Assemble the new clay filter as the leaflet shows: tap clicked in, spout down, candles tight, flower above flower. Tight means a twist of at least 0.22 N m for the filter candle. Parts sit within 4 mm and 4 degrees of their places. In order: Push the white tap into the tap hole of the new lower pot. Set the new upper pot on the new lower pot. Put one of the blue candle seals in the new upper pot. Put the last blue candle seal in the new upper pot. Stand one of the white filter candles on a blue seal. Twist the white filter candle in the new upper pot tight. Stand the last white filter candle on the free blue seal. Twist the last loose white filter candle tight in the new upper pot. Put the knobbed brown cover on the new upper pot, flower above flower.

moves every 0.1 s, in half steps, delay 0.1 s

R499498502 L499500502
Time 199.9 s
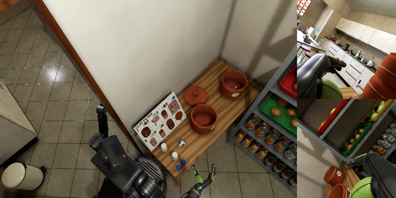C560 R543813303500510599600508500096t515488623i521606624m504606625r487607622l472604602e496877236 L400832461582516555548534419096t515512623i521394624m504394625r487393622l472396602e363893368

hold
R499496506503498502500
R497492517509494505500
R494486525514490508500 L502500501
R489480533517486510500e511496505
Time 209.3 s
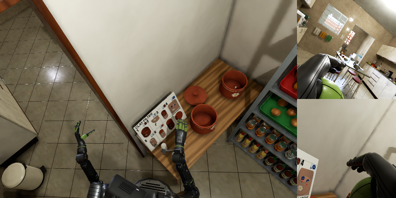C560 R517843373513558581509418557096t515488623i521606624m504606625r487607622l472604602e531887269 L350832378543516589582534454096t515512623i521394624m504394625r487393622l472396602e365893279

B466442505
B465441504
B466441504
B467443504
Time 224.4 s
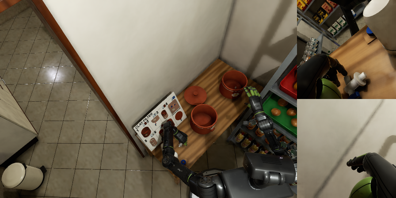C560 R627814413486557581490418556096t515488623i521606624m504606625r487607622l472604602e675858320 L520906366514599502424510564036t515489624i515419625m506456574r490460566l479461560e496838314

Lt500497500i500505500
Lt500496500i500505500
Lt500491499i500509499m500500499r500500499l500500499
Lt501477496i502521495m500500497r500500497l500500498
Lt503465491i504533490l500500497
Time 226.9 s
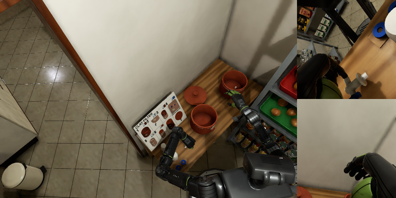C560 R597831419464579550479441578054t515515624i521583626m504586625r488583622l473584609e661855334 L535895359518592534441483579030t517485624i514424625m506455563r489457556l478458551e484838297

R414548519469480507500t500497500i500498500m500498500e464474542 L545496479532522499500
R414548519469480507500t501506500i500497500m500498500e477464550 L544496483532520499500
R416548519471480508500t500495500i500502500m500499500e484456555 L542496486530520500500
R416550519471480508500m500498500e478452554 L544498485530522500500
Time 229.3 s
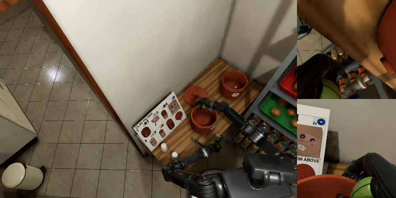C560 R553874426447584493456479587026t516525624i521566625m504565625r488565622l472566609e639841350 L593894367580502560497400507030t513485624i514425625m506455563r489457556l478458551e495845303

Rt500504500i500496500m500495500r500495500l500495500 L488512528e499476536
Rt500504500i500496500m500495500r500495500l500495500 L483508521502500500500e494476529
Rt500504500i500496500m500495500r500495500l500495500 L488502512
Rt500504500i500495500m500495500r500495500l500495500 L495498505
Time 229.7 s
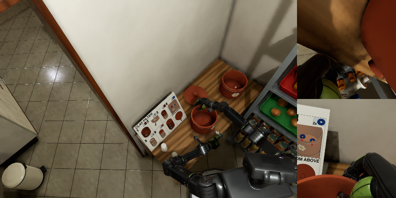C560 R553874426447584493456479587016t515529624i521562625m504559625r488559622l472560609e639841350 L591897372582499557497400502030t513485624i514425625m506455563r489457556l478458551e494841308

Rt500505500i500495500m500495500r500494500l500495500
Rt500505500i500495500m500500499r500494500l500495500
R502498498t500505500i500495500m500501499
Rt500505500i500500499m500501499 Lt505463489
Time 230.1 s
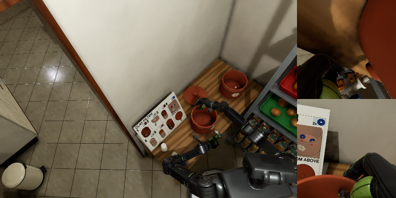C560 R553874426447584493456479587008t515535624i521557626m504557626r487552622l472554609e639841350 L590897373582499557497400502030t513485624i514425625m506455563r489457556l478458551e494840309

Rt500503499i500497499m500498500r500498499
Rt502516494i499490496m500494498r500497498
Rt503527487i499483493m500491496r501495498 L502500498
Rt504532484i499480491m501490495r501494497
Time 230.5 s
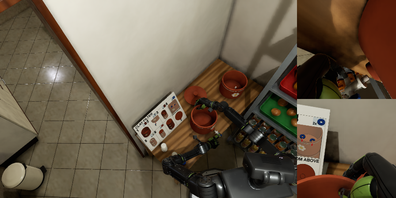C560 R553874426447585493456479587004t515537624i521556625m504556625r487552622l472553609e639841350 L590897373582499557497400502030t514485624i514425625m506455563r489457556l478458551e494840309

L502498498
Rl501499500
Ri504480492
L500498500
L498500502498496502500
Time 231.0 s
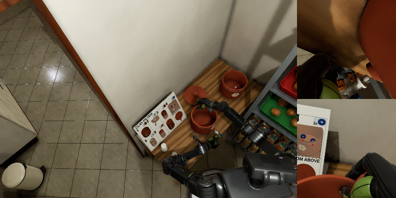C560 R553874426447585493455479587003t515538623i516556625m505556625r487551622l473552609e639841350 L591897373582499557497400502030t514485624i514425625m506455563r489457556l478458551e494840309

L497500505498494502500
L497500505498492502500e502500502
L497500505
L500498502500496502500
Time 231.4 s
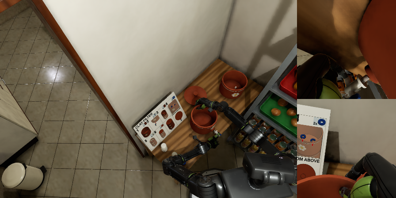C560 R553874426447584493455479587003t515538623i516555625m505556625r487551622l473552609e639840350 L589898374580501561499400503030t514485624i514425625m506455563r489457556l478458551e495841308

Ri503479490m500490495
L502498498500500500500
hold
Rt502531485i498481492
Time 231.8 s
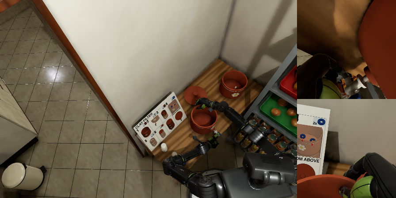C560 R554874426447585493455479587003t516538624i521555626m504556625r487551622l473552609e639840350 L589898375579501562499400503030t514485624i514425625m506455563r489457556l478458551e495841308

hold
Ri496483492 L498500500504498501500
L496500503504496501500
L497500505502498502500
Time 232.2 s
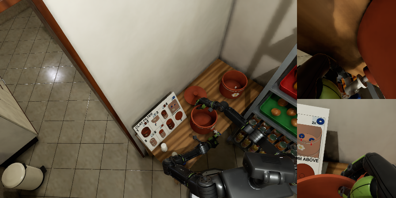C560 R554874426447585493456479587003t516538624i521556626m504556625r487551622l473552609e639841350 L589898375578501562500400501030t514485624i514425625m506455563r489457556l478458551e495842307

Rt502530485i500480491 L495498507
L495498507
L496500503
Ri495482492m501491496
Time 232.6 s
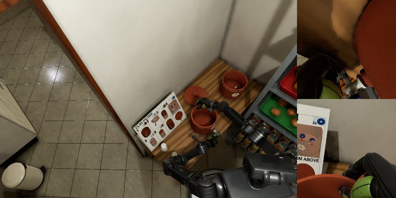C560 R554874427447585493456479587002t517538624i526555626m504555625r487551621l473552609e639840350 L588898377578501563500400501030t514485624i514425625m506455563r489457556l478458551e495842308

hold
hold
hold
L500498500
L496498503t506463489i505534489
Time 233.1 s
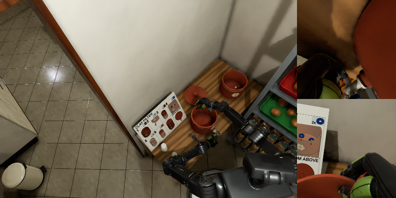C560 R554874427447585493456479587002t517538624i527555626m505555625r487551621l473552609e639840350 L587898377578501563500400501030t513485624i515425625m506455563r489457556l478458551e495841308

Ri493481491 L495498505
L493498505
L493498507
L491498509
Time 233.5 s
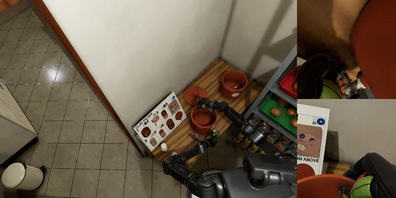C560 R554874426447585493456479587003t515538623i517556626m504556625r487551622l473552609e639840350 L586898378578501563500400501030t513485624i514425625m506455563r489457556l478458551e494840309

Ri503479490 L491498509
L491500509
hold
hold
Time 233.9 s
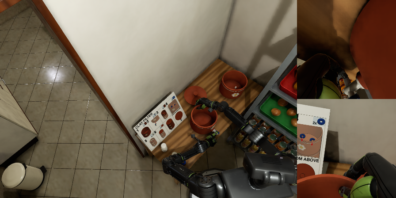C560 R554874426447585493456479587002t517538623i522556626m504556625r487551622l473552609e639840350 L586898378578500562500400501030t512485624i514425625m506455563r489457556l478458551e494840310

Rt499530485i497480490m500490495
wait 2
L495498505t509463489
L496498503
L500498500
L502500498
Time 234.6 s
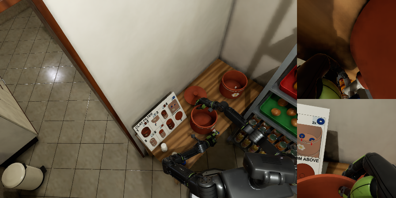C560 R554874427447585493456479587002t516538624i523555626m503555625r487551622l473552609e639840350 L586898378578501562500400501030t513485624i514425625m506455563r489457556l478458551e494840309

L502500498
hold
hold
Rt499516494i498490496m501495498r501497499 Lt503480497i502518497
Rt499500500i500499500m500499500r500499500 Lt499500500i500501500
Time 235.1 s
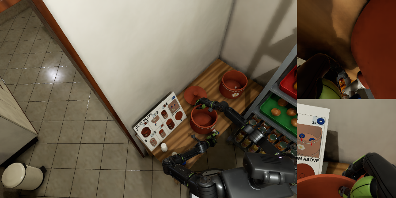C560 R554874427447585493456479587003t516538624i523556626m504555625r487551622l473552609e639840350 L587898378578501563500400501030t514485624i514425625m506455563r489457556l478458551e494841309

Rt500498500i500502500m500502500r500502500l500502500 Lt500502500i500498500
Rt500496500i501504500m500504500r500504500l500505500 Lt500504500i500496500
Rt500491500i500511499m500511500r500515499l500516500 Lt501509499i500490500m500501503r500501502l500501501
Rt499476499i500521499m500517499r500528500l499524500 Lt502510499i501488500m500500506r501503503l501502505
Rt499480500i498520500m500520500r500523500l499521501 Lt501505500i500492500m500500506r500502506l500501503
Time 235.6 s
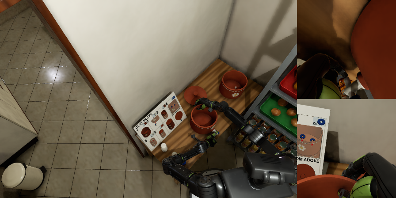C560 R553874426447584493456479587017t516531624i524563625m504563625r487561621l473562609e639841350 L586898378578501563500400501041t514493624i514417625m506456565r490458557l478458552e494841309

Rl500514500 Lt501500500i501498500m500500506r500501504l501502505
Rr500505500l501508499 L502498498m500501505l501501504
Ri499501500 Lt500498500m500501504r500500502
Li500499500r500500502l500500502
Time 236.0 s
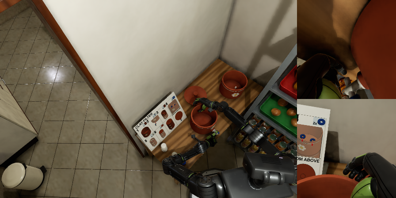C560 R553874426447584493456479587051t515513624i522580626m504580625r487580622l472580610e639841350 L586898378578501563500400501046t515495624i515413625m506456571r490460562l479461557e494840309

Rl500501500 Lr500500502l500500502
R502490498 L501498490m500500501r500500502
R504478497 L500494474r500500502
R508462499 L498488458r500500502
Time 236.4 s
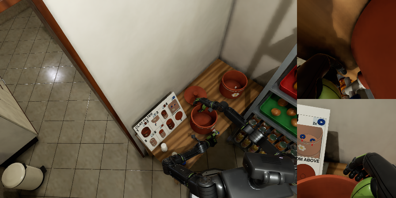C560 R553873426447584493456479587052t515513624i521580626m504580625r487581622l473583609e639840350 L586898377578501563500400501045t515494624i515413625m506457574r490460564l478461559e494841308

R512448498 L498478444
R512436498 L497462438
R510432499 L498438446
R508438499 L500430458
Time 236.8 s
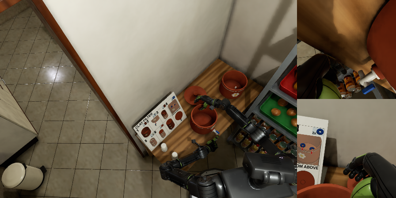C560 R555861426447585494456479587052t515513624i521580626m504580625r487581622l473583609e643838353 L585892364578501563500400501045t515494624i515412625m506457574r490460566l478461560e487840299

R504448499 L500438470
R504464499 L502458484e488492490
L503480493e497500492
Le500502498
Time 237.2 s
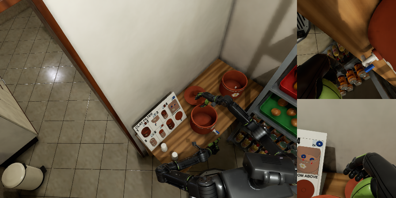C560 R556852426447585493456479587052t515513624i521580626m504580625r487581622l473583609e643836355 L585880359578501563500400501045t515494624i515412625m506457574r490460566l478461560e484838296

R502498498
hold
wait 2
R501496496
hold
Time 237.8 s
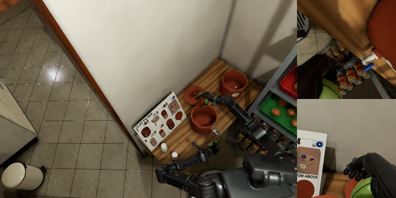C560 R556852426447584493456479587052t515513624i521580626m504580625r487581622l473583609e643836355 L585880359578501563500400501045t515494624i515412625m506457574r490460566l478461560e484838296

R504498497
hold
L502498498
L497498494
L483498480
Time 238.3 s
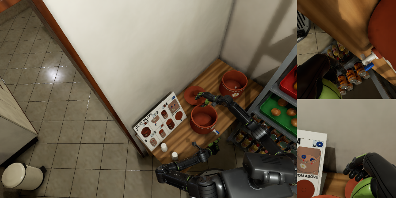C560 R556852426447584493456479587052t515513624i521580626m504580625r487581622l473583609e643836354 L585880359578501563500400501045t515494624i515412625m506457574r490460566l478461560e484838296

L466498465
L459498458
L457498454
L443498442
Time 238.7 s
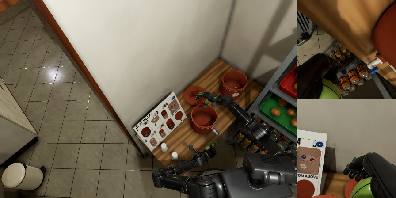C560 R556852426447585493456479587052t515513624i521580626m504580625r487581622l473583609e643836354 L576880350578501563500400501045t515494624i515412625m506457574r490460566l478461560e477833287

L431498431
L436498437
L452498451
L476498471
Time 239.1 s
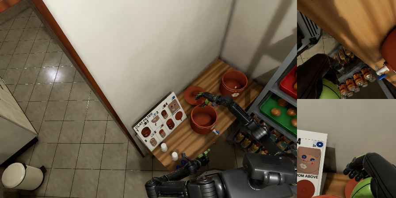C560 R556852426447585493456479587052t515513624i521580626m504580625r487581622l473583609e643836354 L562880338578501563500400501045t515494624i515412625m506457574r490460566l478461560e469821272

hold
hold
hold
hold
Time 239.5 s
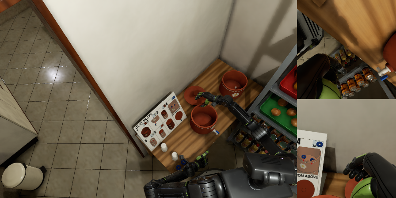C560 R556852426447584493456479587052t515513624i521580626m504580625r487581622l473583609e643836355 L561880337578501563500400501045t515494624i515412625m506457574r490460566l478461560e469820271

hold
R504496497
R508486499e509492507
R514466502503502504500e520486511
R522442501505502505500e532482513
R532424495507502505500e543476518
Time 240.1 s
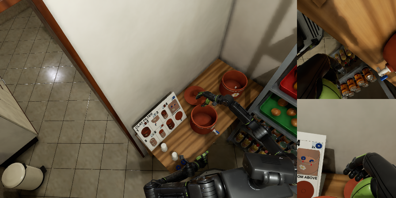C560 R558847427446584495457477587052t515513624i521580626m504580625r487581622l473583609e648834356 L561880337578501563500400501045t515494624i515412625m506457574r490460566l478461560e469820271

R539410488507500507500e553470518
R543400477507500507500e563462519
R547400465507500505500e573456515
R549406448505498505500e579450513
